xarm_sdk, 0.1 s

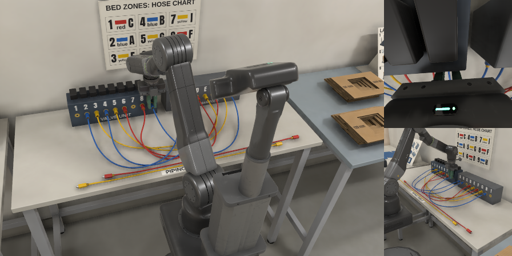R 611 41 67, -1 0 -100, 1 -100 0, 15. Base. Camera -611 331 1006, 71 -28 -65, -33 -94 6
arm.set_servo_cartesian([610.7, 41.0, 67.4, -180.0, 0.8, 0.4])
arm.set_gripper_position(114)
base.move(0.0, 0.0, 0.0)

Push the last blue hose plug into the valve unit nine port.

arm.set_servo_cartesian([619.6, 40.8, 68.1, -180.0, -0.1, 0.1])
arm.set_gripper_position(0)
base.move(-0.2, 0.0, 0.0)
